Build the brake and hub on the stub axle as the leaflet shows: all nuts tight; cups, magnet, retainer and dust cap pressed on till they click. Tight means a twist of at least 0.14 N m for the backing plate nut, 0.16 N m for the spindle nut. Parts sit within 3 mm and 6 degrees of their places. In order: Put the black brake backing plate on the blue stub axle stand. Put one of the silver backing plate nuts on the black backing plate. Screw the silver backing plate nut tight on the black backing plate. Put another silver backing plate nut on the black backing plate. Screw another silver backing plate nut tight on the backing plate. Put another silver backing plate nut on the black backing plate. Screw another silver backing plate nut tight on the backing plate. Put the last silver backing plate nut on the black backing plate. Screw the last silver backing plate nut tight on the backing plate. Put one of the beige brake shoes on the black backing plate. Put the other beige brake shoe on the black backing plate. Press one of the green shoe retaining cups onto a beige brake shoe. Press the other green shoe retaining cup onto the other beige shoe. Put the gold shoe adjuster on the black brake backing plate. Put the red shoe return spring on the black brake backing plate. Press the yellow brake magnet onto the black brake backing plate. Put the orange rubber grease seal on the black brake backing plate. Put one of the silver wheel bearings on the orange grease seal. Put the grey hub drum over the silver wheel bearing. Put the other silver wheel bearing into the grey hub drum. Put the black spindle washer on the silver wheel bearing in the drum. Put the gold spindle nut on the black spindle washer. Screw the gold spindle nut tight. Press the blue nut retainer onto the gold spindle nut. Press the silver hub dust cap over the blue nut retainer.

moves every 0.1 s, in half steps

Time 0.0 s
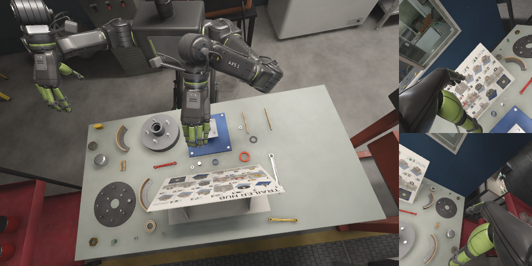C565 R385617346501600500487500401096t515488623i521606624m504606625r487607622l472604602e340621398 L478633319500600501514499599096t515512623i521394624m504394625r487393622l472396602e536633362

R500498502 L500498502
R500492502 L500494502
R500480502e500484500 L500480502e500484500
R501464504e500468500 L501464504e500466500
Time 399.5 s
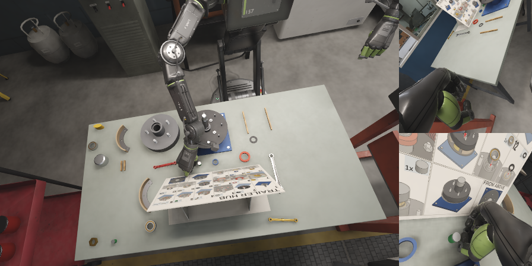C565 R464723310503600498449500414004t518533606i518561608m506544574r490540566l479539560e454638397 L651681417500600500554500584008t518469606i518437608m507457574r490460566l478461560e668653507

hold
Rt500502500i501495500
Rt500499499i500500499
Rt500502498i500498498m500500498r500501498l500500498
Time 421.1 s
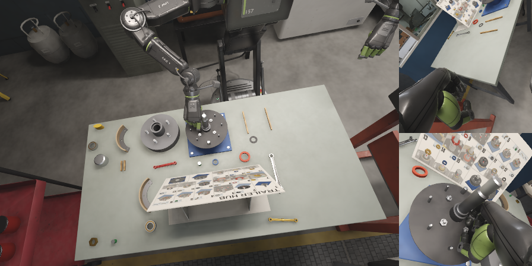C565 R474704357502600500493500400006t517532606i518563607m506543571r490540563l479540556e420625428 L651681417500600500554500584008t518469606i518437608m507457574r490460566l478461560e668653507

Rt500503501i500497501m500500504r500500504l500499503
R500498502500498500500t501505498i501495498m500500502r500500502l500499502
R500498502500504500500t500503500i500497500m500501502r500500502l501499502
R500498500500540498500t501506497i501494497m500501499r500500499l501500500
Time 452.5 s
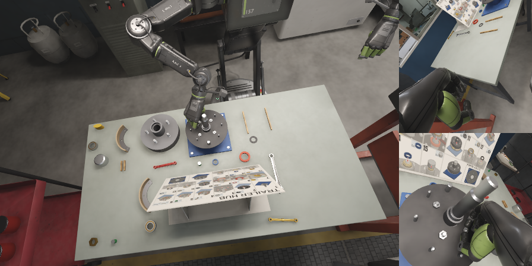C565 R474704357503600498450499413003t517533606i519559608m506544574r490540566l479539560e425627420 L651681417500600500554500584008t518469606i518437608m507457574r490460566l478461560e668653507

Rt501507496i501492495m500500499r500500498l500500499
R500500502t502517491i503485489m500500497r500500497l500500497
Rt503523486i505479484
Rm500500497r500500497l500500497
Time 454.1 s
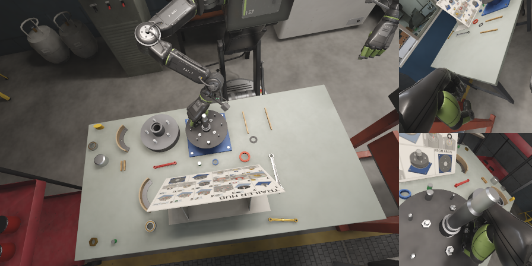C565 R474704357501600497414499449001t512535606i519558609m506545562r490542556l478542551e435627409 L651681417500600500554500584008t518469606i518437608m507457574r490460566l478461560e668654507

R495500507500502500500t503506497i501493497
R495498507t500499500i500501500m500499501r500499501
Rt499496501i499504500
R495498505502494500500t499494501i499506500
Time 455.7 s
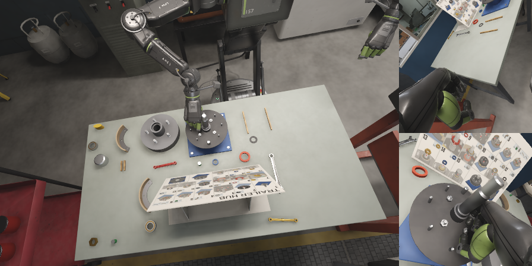C565 R474704357503600500493500400009t518529606i518565608m506543574r490540566l478539560e420627428 L651681417500600500554500584008t518469606i518437608m507457574r490460566l478461560e668653507

Rt500501500i500499500
hold
hold
R500496502
R500488502
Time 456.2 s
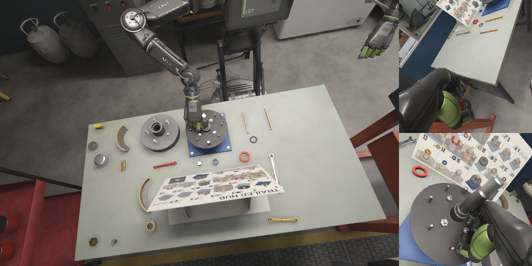C565 R474704357503600499493500400008t518530606i518564608m506543574r490540566l478539560e420627428 L651681417500600500554500584008t518469606i518437608m507457574r490460566l478461560e668653507

R498476500
R498468500
R500464502
R486464500
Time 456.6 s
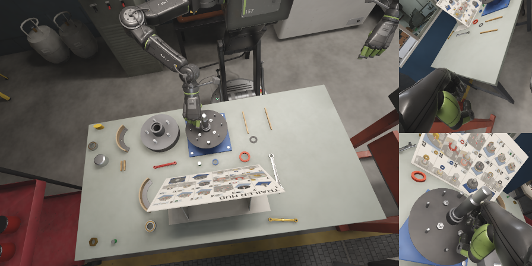C565 R474697357503600499493499400008t518530606i518564608m506543574r490540566l478539560e419625430 L651681417500600500554500584008t518469606i518437608m507457574r490460566l478461560e668653507

R464462498500502500500
R432468494498514498500t500499500i500501500
R401478490497528494500
R379490487497536492500
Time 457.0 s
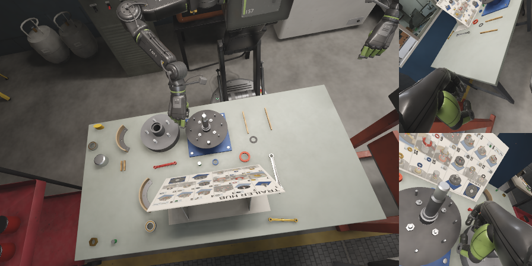C565 R457692355506600497479499402009t518530606i518565608m506543574r490540566l478539560e415626439 L651681417500600500554500584008t518469606i518437608m507457574r490460566l478461560e668653507

R373496486495538491500
R375498486493540493500
R376498489493540493500
R377498487493540493500
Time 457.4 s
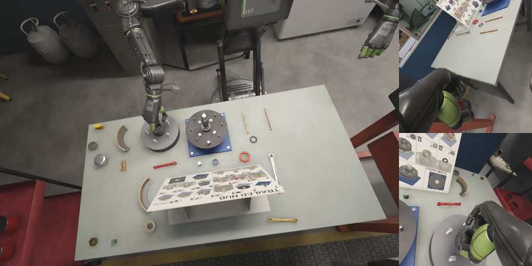C565 R430692351511599491451497413009t518529606i518565608m506543574r490540566l478539560e412627447 L651681417500600500554500584008t518469606i518437608m507457574r490460566l478461560e668653507

R377498487493540493500
R379498487493540495500
R378500489492540497500
R381498487490538497500
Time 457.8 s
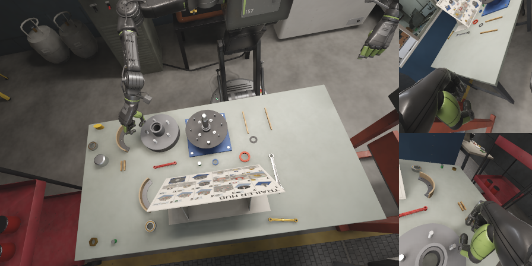C565 R404692347511598482427495431009t518529606i518565608m506543574r490540566l478539560e412628448 L651681417500600500554500584008t518469606i518437608m507457574r490460566l478461560e668653507

R379498487490540497500e505494476 Le500502500
R385502488490538499500e508494467
R393502487490536499500e513496459
R414516491494526499500e513500457
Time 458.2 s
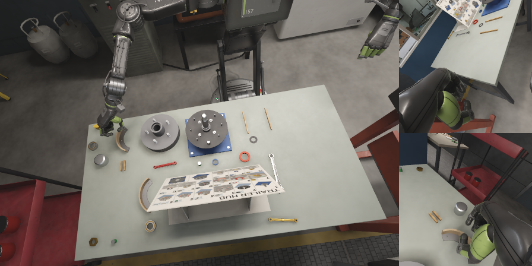C565 R379693344507596473412494454009t518529606i518565608m506543574r490540566l478539560e414627441 L650681417500600500554500584008t518469606i518437608m507457574r490460566l478461560e668653507

R440524493e513504459
R468524496e510504471
R488510499
hold
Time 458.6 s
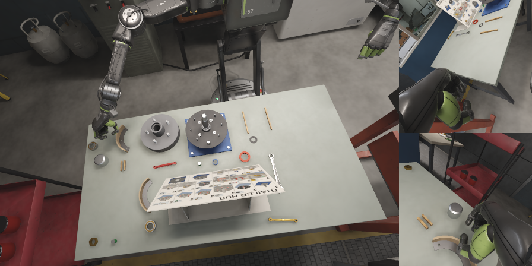C565 R373697343506596472410493456009t518529606i518565608m506543574r490540566l478539560e417627435 L650681417500600500554500584008t518469606i518437608m507457574r490460566l478461560e668653507

hold
hold
hold
hold
R504496500
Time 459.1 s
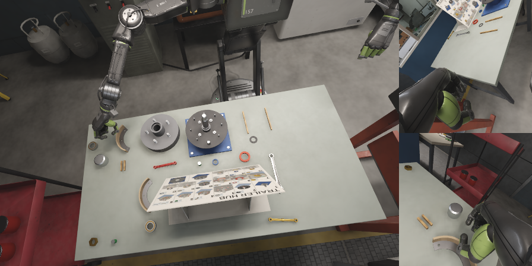C565 R373697343506596472411493456009t518529606i518565608m506543574r490540566l478539560e417627435 L650681417500600500554500584008t518469606i518437608m507457574r490460566l478461560e668653507

hold
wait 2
Rt500499501i500501502m500500501
Rt500493509i499509511m499501512
Rt501478517i500524517m498511532
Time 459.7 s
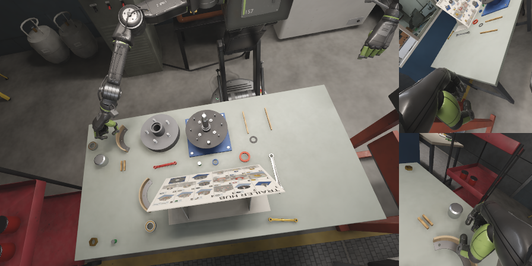C565 R373697343506596472411493456013t518527609i517568612m506543577r490540566l478539560e417627435 L650681417500600500554500584008t518469606i518437608m507457574r490460566l478461560e668653507

Rt500468516i503534513m499540546
Rt498468507i506528504m501559536
Rt497481500i506515499m502546517
Rt498491498m502527502
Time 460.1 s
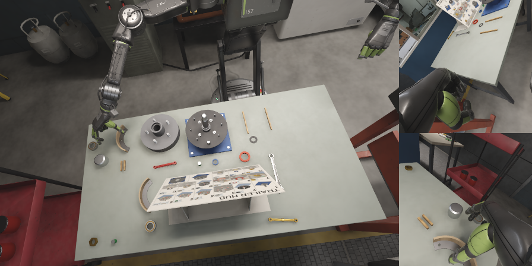C565 R373697343506596472411493456094t516491624i522604625m506597626r490540566l478539560e417627435 L650681417500600500554500584008t518469606i518437608m507457574r490460566l478461560e668653507

hold
hold
hold
R502510502500502500500t500516501i500489501m500488500
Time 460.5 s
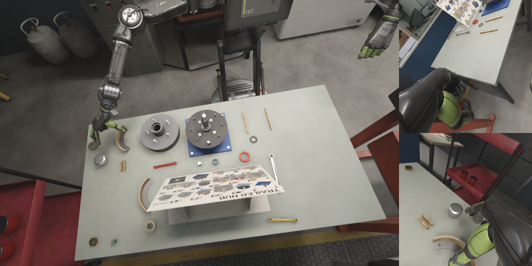C565 R373697343506596472411493456096t515488623i523605624m507606625r490540566l478539560e417627435 L650681417500600500554500584008t518469606i518437608m507457574r490460566l478461560e668653507

R502522502
R502526502t500513500i500488500m500488500
R502526502t500511500i500489500m500488500
R500524504t499514500i500489500m500488500
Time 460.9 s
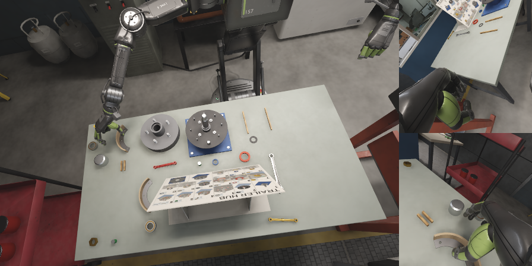C565 R373702343506596472410493457069t515506624i523590625m507591625r490540566l478539560e417629433 L650681417500600500554500584008t518469606i518437608m507457574r490460566l478461560e668653507

R500522504t500514500i500489500m500488500
R502514502t500511500i500489500m500488500
Rt500509500i500488500m500488500
Rt500509500i500488500m500488500
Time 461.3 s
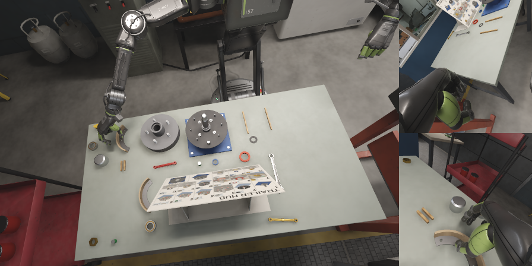C565 R373706343506596472410493457038t515521624i523575626m507574625r490540566l478539560e418630432 L650681417500600500554500584008t518469606i518437608m507457574r490460566l478461560e668653507

Rt500502500i500495500m500495500
Rt501512497i500493498m499494498r500500499l501500499
Rt500503500i500495500m500496500r500500501l501500500
Rt500502500r500500501
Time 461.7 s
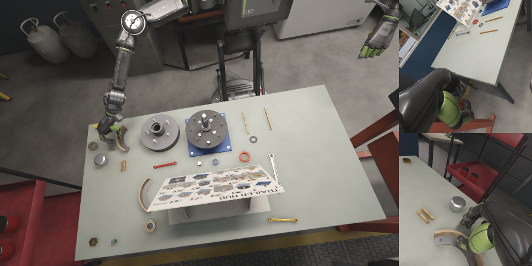C565 R373706343506596472410493457019t516531623i523565625m506566624r490540566l479539559e418630432 L650681417500600500554500584008t518469606i518437608m507457574r490460566l478461560e668653507

Rt501512496i499494498m500494498r500500499l500500499
R500500502t503532487i498484494m499484493r500500497l500500497
R496514498500502500500t500505499i500497499m500497499r500500499l500500499
R495530493t500504499i500497500m500497500r500501498l500501499
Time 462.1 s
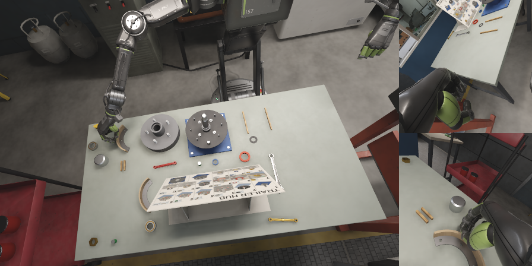C565 R373707343506596472410493457000t516547618i522557623m506555621r490540564l479539558e419631431 L650681417500600500554500584008t518469606i518437608m507457574r490460566l478461560e668653507

R499534496500502500500t499482506i501507503m500509504r500500502l500500502
R500528500m500507503
R500518502
R500508502
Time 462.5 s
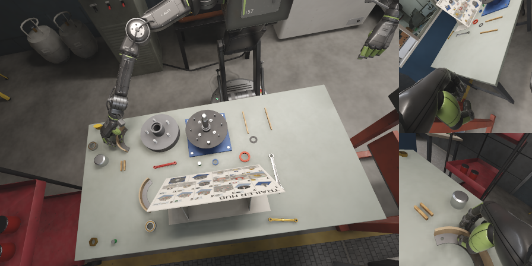C565 R372714342505596472409493458017t515531624i523563626m506564625r490540566l479539559e421634427 L650681417500600500554500584008t518469606i518437608m507457574r490460566l478461560e668653507

R502504502
R502502502
hold
hold
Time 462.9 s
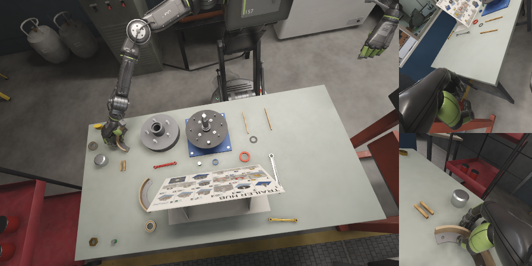C565 R372715342505596472409493458019t515530624i523564626m506564625r490540566l479539559e422635427 L650681417500600500554500584008t518469606i518437608m507457574r490460566l478461560e668653507

hold
R500498500
Rt500506500i500494500m500495500
hold
Ri500494500m500495500
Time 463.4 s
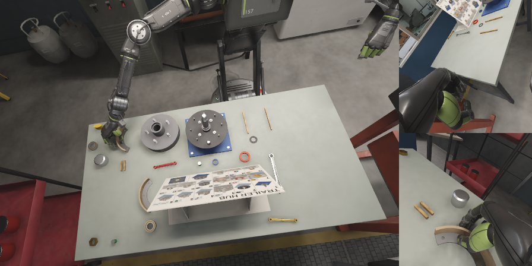C565 R372715342505596472409493458011t515534624i524559626m506560625r490540566l479539559e422635426 L650681417500600500554500584008t518469606i518437608m507457574r490460566l478461560e668653507

Rt500505500i500493500m500495500
Ri500494500m500495500
Rt500504500i500497499m500495500
Rt499500500i500499499m500495500
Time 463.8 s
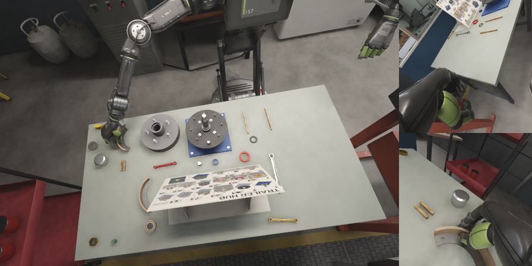C565 R372715342505596472409493458002t515537625i524555626m506555626r490540566l479539559e422635426 L650681417500600500554500584008t518469606i518437608m507457574r490460566l478461560e668653507

Rt501511496i498492497m500495497r500500499
Rt504531485i496482493m499487492r500500497l500501498
R502492502t507546470i493474487m498479485l501500497
R502484502t508548466i491473485m498477484r500500497l501500497
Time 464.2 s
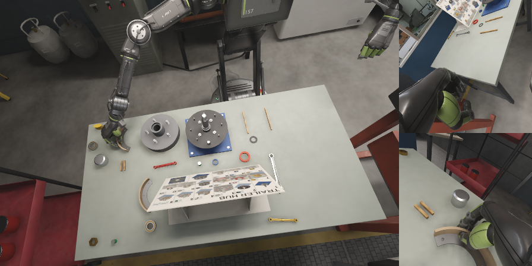C565 R372715342505596472409493458000t515539624i526552625m506553625r490540564l479539558e422635426 L650681417500600500554500584008t518469606i518437608m507457574r490460566l478461560e668653507

R500478502t508548466i490474486r500500497l501501498
R500476502i491473485m498476484r500500497l501500498
R502472500t509547467r500500497l500500498
R502466500r500500497l500500498
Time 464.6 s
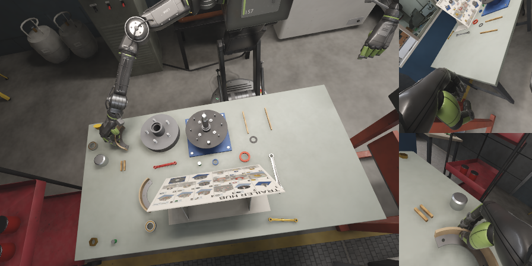C565 R372711342505596472409493458000t514540624i524552626m506554625r490540560l479539555e420633428 L650681417500600500554500584008t518469606i518437608m507457574r490460566l478461560e668653507

R502454502
R501450504r500501498l500501498
R502464502
R502484502
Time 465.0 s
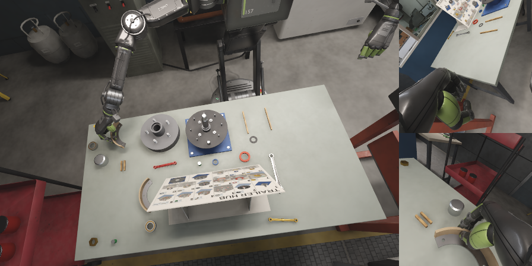C565 R372703342505596472409493458000t514540624i524552626m506554625r491541558l479540552e418630432 L650681417500600500554500584008t518469606i518437608m507457574r490460566l478461560e668653507

Rt510547467r499501499l500501499
hold
R502490502
R502464502500496500500r500501499l500501499
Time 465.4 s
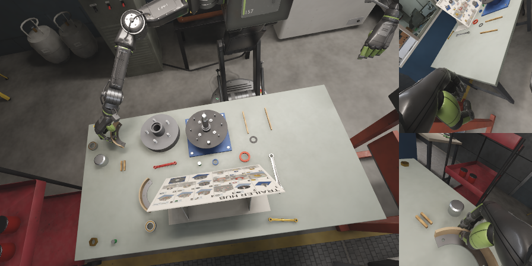C565 R372702342506596472410493458000t515540624i524552626m506553625r490541557l478542552e418630432 L650681417500600500554500584008t518469606i518437608m507457574r490460566l478461560e668653507

R500432502500490500500
R498402502500474500500
R500386502500456500500
R503378504500444502500
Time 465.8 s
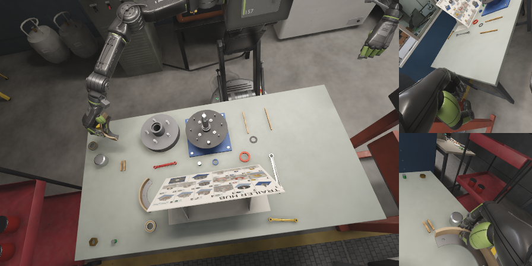C565 R373681342513596474422493437000t515540624i524552626m506553625r490542556l478542551e415626439 L650681417500600500554500584008t518469606i518437608m507457574r490460566l478461560e668653507

R516376504500440502500
R546392506500438500500
R582418508500438500500
R607452511500438502500
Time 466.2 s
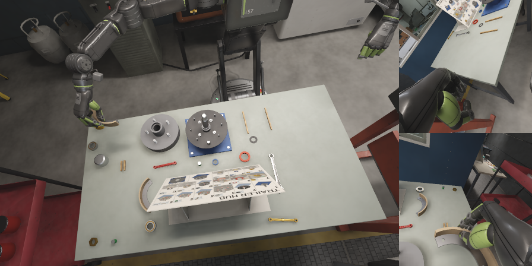C565 R385661343523596482458493410000t515540624i524552626m506553625r490542556l478542551e414624443 L650681417500600500554500584008t518469606i518437608m507457574r490460566l478461560e668653507

R624478511500438502500
R627496514502440500500i491472484r500501500
R628500512502440498500
R628500512502438498500
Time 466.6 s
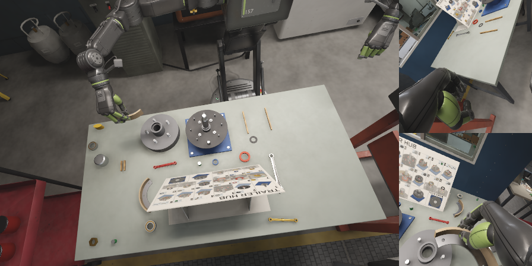C565 R412660347528596493502492400000t515540624i525552626m506553625r490543556l478542551e413625447 L650681417500600500554500584008t518469606i518437608m507457574r490460566l478461560e668653507

R630500510502438500500
R632502510500438500500e507488479 Le500500498
R631502512500438500500
R631500512502438500500
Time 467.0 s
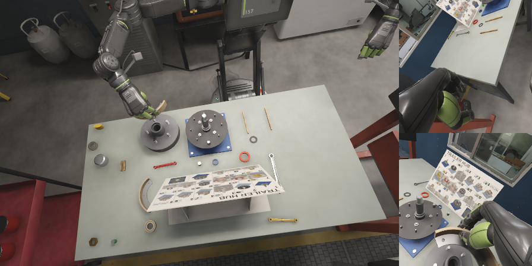C565 R439659350528596506546492412000t515540624i525552626m506553625r490543556l478542551e414623443 L650681417500600500554500584008t518469606i518437608m507457574r490460566l478461560e668653507

R631504512504438500500
R631502512502440498500
R631500512500440498500
R629500514500440500500e534484434
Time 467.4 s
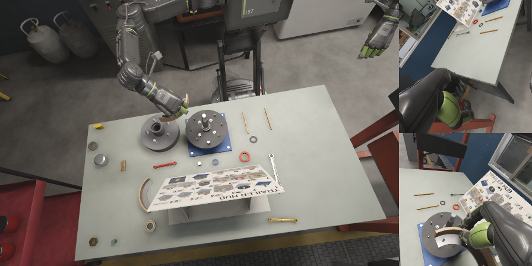C565 R467660353523596519581492441000t515540624i525552626m506554625r490543556l478542551e419622431 L651681417500600500554500584008t518469606i518437608m507457574r490460566l478461560e668653507

R629498514502438500500e546482425
R629504514502440500500t511547466i491472483m498476483e554490420
R627516514500440500500e562496421
R607542511500440500500
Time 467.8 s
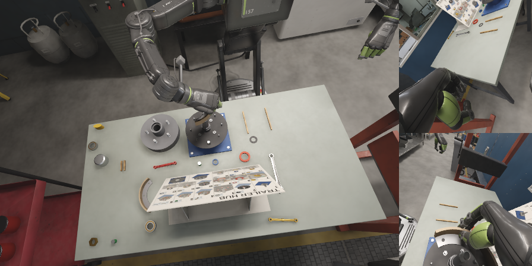C565 R494663357512596527598493483000t515540624i524552626m506553625r490543556l478542551e431619414 L651681417500600500554500584008t518469606i518437608m507457574r490460566l478461560e668653507

R581576510500440500500
R549598508500444498500
R520602504500450500500e565546450
R504590502500468500500e546536469
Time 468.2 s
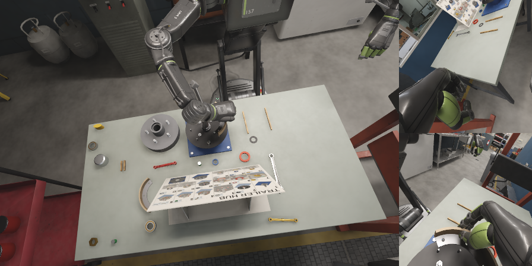C565 R503684358500595531597492523000t515540623i524552626m506553625r490543556l478542551e446627400 L651681417500600500554500584008t518469606i518437608m507457574r490460566l478461560e668654507

R498566502498486500500
R498536502
R498510504
hold
